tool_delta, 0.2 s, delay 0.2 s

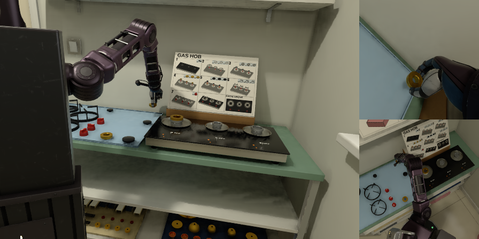R -122 339 1215, 1 100 3, 7 -4 100, 35, tips 13 15 104, 20 64 105, 5 61 105, -8 34 49, -18 33 44. Base. Camera 417, 2 33 94, 100 -6 0

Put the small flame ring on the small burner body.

R505423448490500495485t501515497i499491498m500493498r500500500l500501499 B500500500
